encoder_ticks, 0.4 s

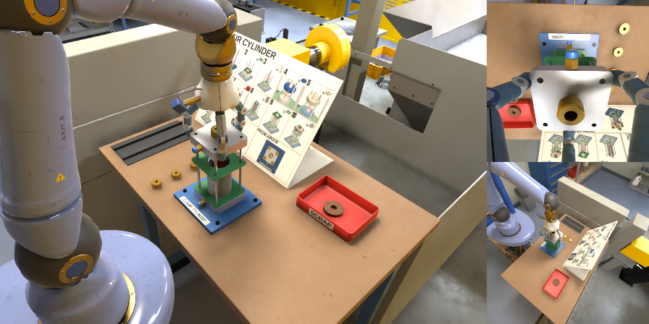R joints 1 5 10 110 -1 65 -45, 428 58 191, 0 0 -100, 58 82 1, 101, tips 0 -55 146, 54 33 146, -48 30 146. Torso joints 503. Base. Camera 1 -407 646, 57 52 -64, 69 -72 3
2062,2100,2167,3305,2041,2786,1532,101,0,-55,146,54,33,146,-48,30,146,503,0,0,2048

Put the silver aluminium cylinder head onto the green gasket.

2062,2102,2167,3312,2041,2776,1531,86,0,-27,141,32,12,145,-28,13,144,504,0,0,2048
